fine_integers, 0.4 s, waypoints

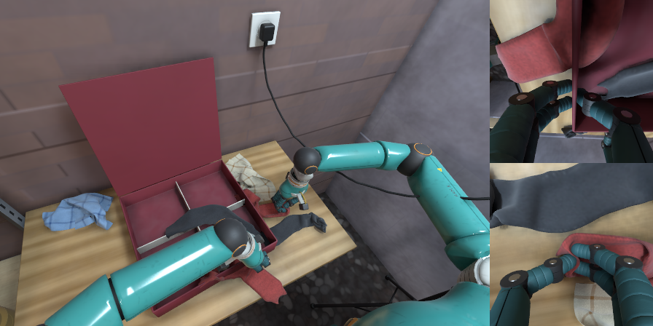R 516 -74 755, 1 4 -100, 14 99 4, 0, tips 0 -3 137, 12 8 142, -12 8 142. L 399 91 789, 2 -42 -91, 100 3 0, 0, tips 0 10 145, 12 -5 145, -12 -3 145. Base. Camera 224 278 1447, 56 -34 -75, -43 -90 8
51604,-7390,75467,2230,31283,691,0,0,-291,13714,1152,804,14212,-1152,827,14186,39886,9126,78927,19448,20124,-4269,0,0,1042,14504,1151,-480,14530,-1151,-344,14546,0,0,0

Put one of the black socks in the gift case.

51650,-7202,75506,2237,31307,763,0,0,1749,12681,1151,-1302,13340,-1151,-1264,13327,39812,9071,78936,19412,20128,-4248,27,0,-1960,12699,1152,1908,13132,-1151,2159,12944,-61,-39,0
